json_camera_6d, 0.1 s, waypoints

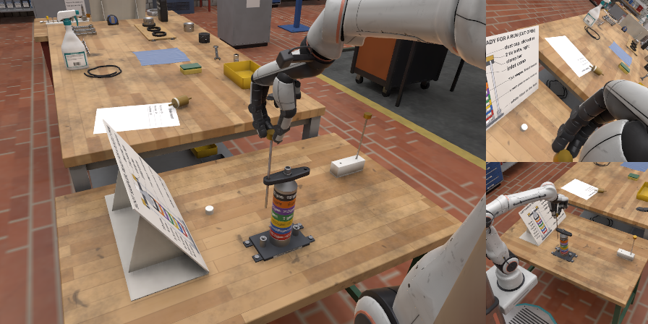R 62 -67 772, -2 84 55, -59 -45 67, 15, tips 21 47 177, 34 81 178, 10 86 177, -14 61 80, -31 59 72. Base. Camera 725, 3 -84 -55
{"arm": {"position": [0.062, -0.067, 0.772], "rotation": [-0.809, 0.309, -0.500, -0.587, -0.454, 0.671], "gripper": 0.015, "thumb": [0.021, 0.047, 0.177], "index": [0.034, 0.081, 0.178], "middle": [0.010, 0.086, 0.177], "ring": [-0.014, 0.061, 0.080], "little": [-0.031, 0.059, 0.072]}, "base": [0.000, 0.000, 0.000]}

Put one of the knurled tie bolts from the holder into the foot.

{"arm": {"position": [0.062, -0.063, 0.775], "rotation": [-0.810, 0.309, -0.499, -0.587, -0.455, 0.670], "gripper": 0.001, "thumb": [0.023, 0.069, 0.170], "index": [0.032, 0.073, 0.175], "middle": [0.008, 0.074, 0.172], "ring": [-0.015, 0.061, 0.079], "little": [-0.030, 0.059, 0.072]}, "base": [0.000, 0.000, 0.000]}
